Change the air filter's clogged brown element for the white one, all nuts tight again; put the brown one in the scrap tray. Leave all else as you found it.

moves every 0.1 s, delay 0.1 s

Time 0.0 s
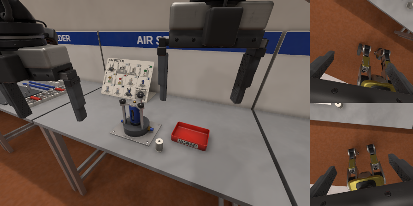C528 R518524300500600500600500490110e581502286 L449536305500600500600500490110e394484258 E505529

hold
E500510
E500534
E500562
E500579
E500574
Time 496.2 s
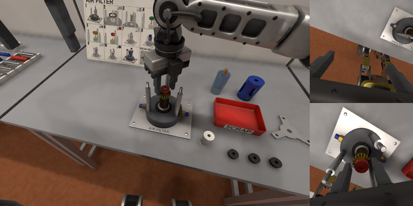C550 R510573325499600500590501543042e578525301 L452530309500600500600500492110e398478261 E505550

R500500499500531500500
R500500499500531500500
R500500500500531500500
R500500500500531500500
R500500500500531500500
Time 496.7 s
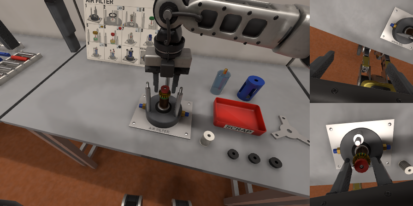C550 R511573325500600500600500492042e579525301 L452530309500600500600500492110e398478261 E505550

R500500500500531500500
R500499500500531500500
R500499500500531500500
R500500500500531500500
R500501500500531500500
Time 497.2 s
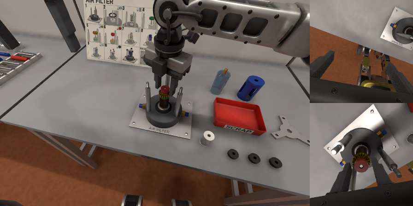C550 R511573325500600500575500434042e579524301 L452530309500600500600500492110e398478261 E505550

R500500500500531500500
R500500500500531500500
R500500500500531500500
R500500500500531500500
R500500500500531500500
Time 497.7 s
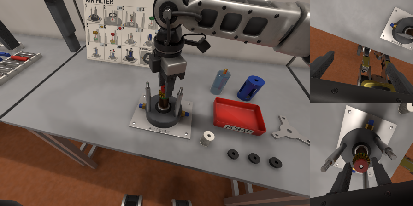C550 R511573325500600500532500405042e578524301 L452530309500600500600500492110e398478261 E505550

R501500500500531500500
R501500500501531500500
R500500500501531500500
R500500500500531500500
R500500500500531500500
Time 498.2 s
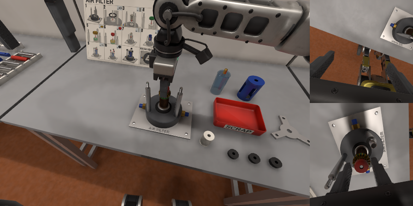C550 R511573325500600501475501403042e579523301 L452530309500600500600500492110e398478261 E505550

R500500500500531500500
R500500500500527500500
R500500500500516500500
hold
hold
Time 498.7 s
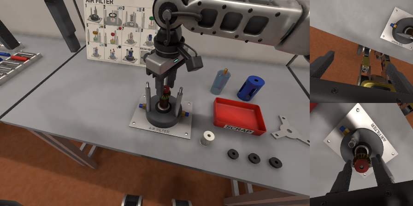C550 R511573325501600501432501427042e578523301 L452530309500600500600500492110e398478261 E505550

hold
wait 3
R500500501500500500496
hold
R500500500500500500496
hold
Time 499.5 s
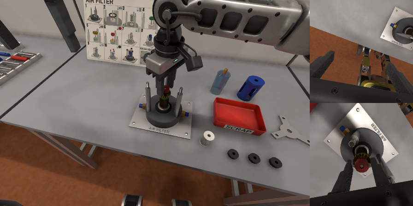C550 R511573326501600501432501426038e578523301 L452530309500600500600500492110e398478261 E505550

R500500500500500500496
hold
R500500500500500500496
hold
R500500500500500500496
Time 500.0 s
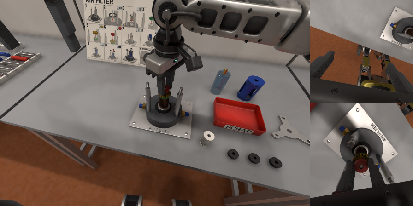C550 R511573325501600501433501426028e578523301 L452530309500600500600500492110e398478261 E505550

hold
R500500500500500500496
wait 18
R500500500500495500500
R500500500500480500500
R500500500500467500500
R500500500500461500500
R500500500500460500500
